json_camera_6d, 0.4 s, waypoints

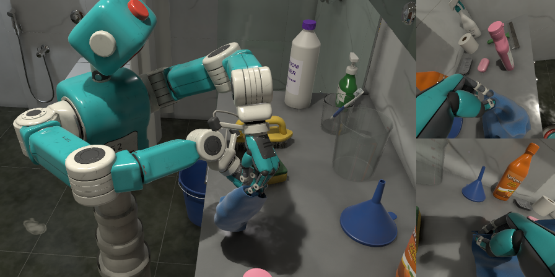R 101 102 841, 25 51 82, 83 33 -46, 0, tips 10 27 81, 11 37 82, 5 29 42, -6 28 37, -14 28 33. L 63 80 669, -34 79 52, -63 -60 50, 0, tips 8 -26 81, 11 -36 82, 4 -30 42, -6 -28 37, -14 -28 34. Camera 654, 1 -82 -58
{"right": {"position": [0.101, 0.102, 0.841], "rotation": [0.500, -0.796, 0.341, 0.829, 0.325, -0.455], "gripper": 0.000, "thumb": [0.010, 0.027, 0.081], "index": [0.011, 0.037, 0.082], "middle": [0.005, 0.029, 0.042], "ring": [-0.006, 0.028, 0.037], "little": [-0.014, 0.028, 0.033]}, "left": {"position": [0.063, 0.080, 0.669], "rotation": [-0.701, 0.158, -0.696, -0.628, -0.598, 0.497], "gripper": 0.000, "thumb": [0.008, -0.026, 0.081], "index": [0.011, -0.036, 0.082], "middle": [0.004, -0.030, 0.042], "ring": [-0.006, -0.028, 0.037], "little": [-0.014, -0.028, 0.034]}}

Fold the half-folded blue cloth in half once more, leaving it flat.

{"right": {"position": [0.103, 0.102, 0.840], "rotation": [0.500, -0.796, 0.341, 0.829, 0.326, -0.455], "gripper": 0.000, "thumb": [0.012, 0.036, 0.077], "index": [0.013, 0.026, 0.077], "middle": [0.004, 0.029, 0.042], "ring": [-0.006, 0.029, 0.037], "little": [-0.014, 0.027, 0.034]}, "left": {"position": [0.063, 0.080, 0.669], "rotation": [-0.701, 0.157, -0.696, -0.628, -0.599, 0.497], "gripper": 0.000, "thumb": [0.012, -0.039, 0.076], "index": [0.012, -0.026, 0.077], "middle": [0.004, -0.030, 0.042], "ring": [-0.006, -0.028, 0.037], "little": [-0.014, -0.028, 0.034]}}
